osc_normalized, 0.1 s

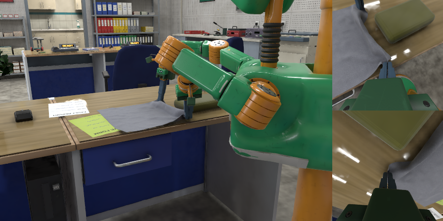R 470 -378 162, 20 -4 -98, 18 98 -1, 2. L 303 -198 159, 11 -51 -86, -91 -39 11, 2. Camera 67 771 476, 30 -91 -29, -95 -31 -1

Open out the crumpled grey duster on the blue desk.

[-0.010, -0.024, 0.001, 0.000, 0.000, 0.000, 1.00, -0.017, -0.014, 0.000, 0.000, 0.000, 0.000, 1.00]
